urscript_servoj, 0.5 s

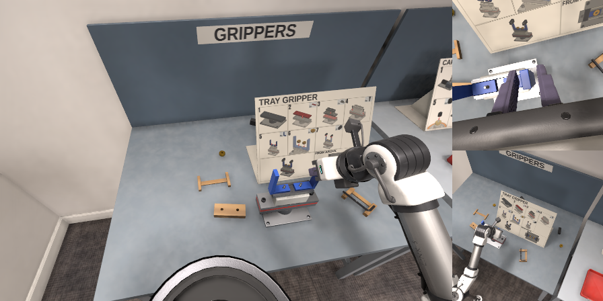R joints 114 69 -68 132 -96 89 8, 558 -275 188, 53 5 -85, 8 -100 0, 26. Torso joints 685. Base. Camera 249 -5 625, 67 -5 -74, -7 -100 0
servoj([1.9931, 1.2003, -1.1814, 2.3122, -1.6795, 1.5499, 0.1336])
rq_move(195)
set_torso([0.685])
set_base([0.000, 0.000, 0.0000])

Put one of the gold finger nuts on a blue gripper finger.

servoj([1.9654, 1.2462, -1.1247, 2.2960, -1.6213, 1.5702, 0.1455])
set_base([0.000, 0.000, -0.0002])
